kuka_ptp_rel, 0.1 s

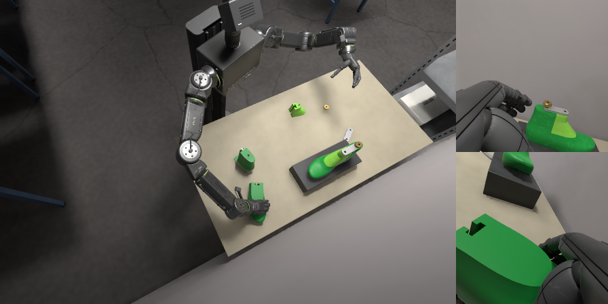R joints 82 57 -102 61 142 -53 -57, 581 -344 28, -12 25 -96, 74 67 8, 81, tips 13 -13 102, 18 92 102, 4 91 104, -11 92 100, -24 90 85. L joints 29 57 8 118 86 -68 56, 496 260 322, 19 -82 -54, -98 -14 -13, 81, tips 13 10 103, 18 -89 104, 3 -89 105, -11 -90 102, -24 -88 86. Torso joints 704. Base. Camera 577 -581 1099, -24 28 -93, 71 71 3

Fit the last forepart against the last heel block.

R: GRIP(77.9)
R: SET_thumb({thumb_x -0.1, thumb_y 3.8, thumb_z 1.1})
R: SET_index({index_x 0.0, index_y -3.9, index_z 0.2})
R: SET_middle({middle_x 0.0, middle_y -3.9, middle_z -0.1})
R: SET_ring({ring_x 0.0, ring_y -3.1, ring_z 0.1})
R: SET_little({little_x 0.7, little_y -4.5, little_z 1.6})
